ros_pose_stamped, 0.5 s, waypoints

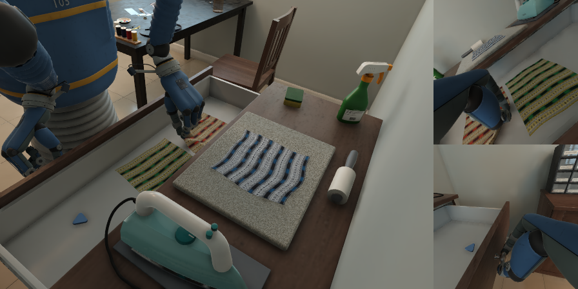R 347 -310 46, 53 -4 -85, -5 -100 1, 14, tips 25 40 199, 32 87 200, 11 73 101, -19 70 90. L 527 110 55, 3 -1 -100, -99 15 -3, 0, tips 27 -64 196, 31 -87 198, 11 -72 101, -19 -69 90. Camera 1048 -559 730, -36 66 -65, 84 54 8
right_pose: {position: {x: 0.3471, y: -0.3104, z: 0.0465}, orientation: {x: 0.961, y: -0.025, z: 0.275, w: 0.011}}
right_gripper: {position: 0.0141}
right_thumb: {thumb_x: 0.0253, thumb_y: 0.0399, thumb_z: 0.1988}
right_index: {index_x: 0.0322, index_y: 0.0874, index_z: 0.2001}
right_middle: {middle_x: 0.0110, middle_y: 0.0725, middle_z: 0.1009}
right_ring: {ring_x: -0.0188, ring_y: 0.0697, ring_z: 0.0899}
left_pose: {position: {x: 0.5274, y: 0.1102, z: 0.0549}, orientation: {x: -0.651, y: 0.759, z: -0.013, w: 0.009}}
left_gripper: {position: 0.0000}
left_thumb: {thumb_x: 0.0267, thumb_y: -0.0640, thumb_z: 0.1960}
left_index: {index_x: 0.0311, index_y: -0.0867, index_z: 0.1979}
left_middle: {middle_x: 0.0115, middle_y: -0.0723, middle_z: 0.1007}
left_ring: {ring_x: -0.0192, ring_y: -0.0688, ring_z: 0.0898}

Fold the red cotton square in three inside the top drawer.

right_pose: {position: {x: 0.3473, y: -0.3119, z: 0.0484}, orientation: {x: 0.961, y: -0.019, z: 0.276, w: 0.007}}
right_gripper: {position: 0.0001}
right_thumb: {thumb_x: 0.0327, thumb_y: 0.0748, thumb_z: 0.1888}
right_index: {index_x: 0.0361, index_y: 0.0548, index_z: 0.1852}
right_middle: {middle_x: 0.0110, middle_y: 0.0725, middle_z: 0.1012}
right_ring: {ring_x: -0.0188, ring_y: 0.0696, ring_z: 0.0896}
left_pose: {position: {x: 0.5247, y: 0.1042, z: 0.0509}, orientation: {x: -0.649, y: 0.761, z: -0.012, w: 0.010}}
left_gripper: {position: 0.0004}
left_thumb: {thumb_x: 0.0282, thumb_y: -0.0727, thumb_z: 0.1931}
left_index: {index_x: 0.0315, index_y: -0.0798, index_z: 0.1958}
left_middle: {middle_x: 0.0114, middle_y: -0.0724, middle_z: 0.1007}
left_ring: {ring_x: -0.0192, ring_y: -0.0688, ring_z: 0.0897}
